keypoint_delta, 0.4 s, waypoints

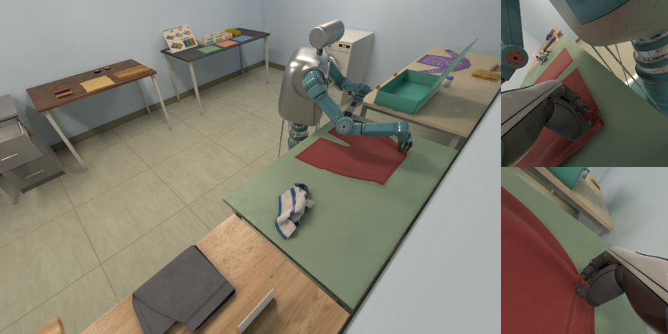R 833 931 1110, 0 100 0, 92 0 40, 3, tips 17 42 120, 21 59 123, 4 61 123. L 634 932 1488, 0 100 0, 69 0 72, 1, tips 16 -42 119, 21 -57 122, 4 -59 122. Base. Camera 1745, -4 67 74, 100 7 0

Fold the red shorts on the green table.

R497504497502499503494499499t500506499i500492499m500495500 L498502497496500497502500504t500495500i500508499m500505500 B500500500
